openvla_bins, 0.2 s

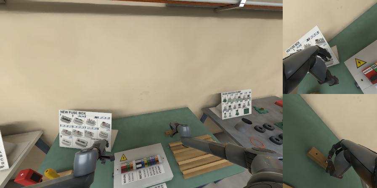R 288 326 844, 16 73 66, -18 -63 75, 0, tips 17 34 107, 25 54 109, 6 44 70, -13 41 63. L -212 345 546, 0 83 56, 22 55 -81, 70, tips 17 -4 124, 28 -90 125, 6 -90 125, -16 -90 121. Base. Head -14 34. Camera 1616, 0 -83 -56

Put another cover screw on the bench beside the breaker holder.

127 124 125 128 128 128 1 128 128 128 128 128 128 128 128 128 128 128 128 128 128 128 128 128 128 186 128 128 128 128 128 128 128 128 128 128 128 128 128 128 128 128 128
